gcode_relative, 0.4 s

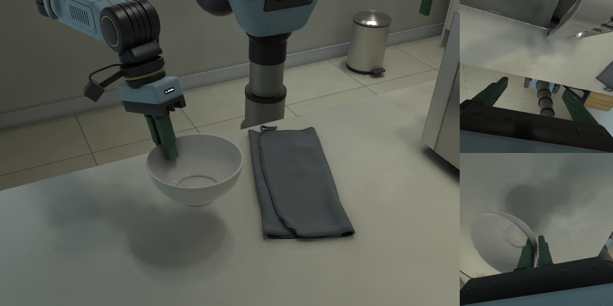R 495 -462 1129, 32 11 -94, -90 -30 -33, 10. L 409 188 1251, 0 0 -100, 0 -100 0, 110. Camera 1168 -666 1621, -74 35 -58, 42 91 0

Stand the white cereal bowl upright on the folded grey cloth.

T1 G91 G1 X-8.2 Y74.2 Z14.8 A0.0 B0.0 C0.0 S0.3
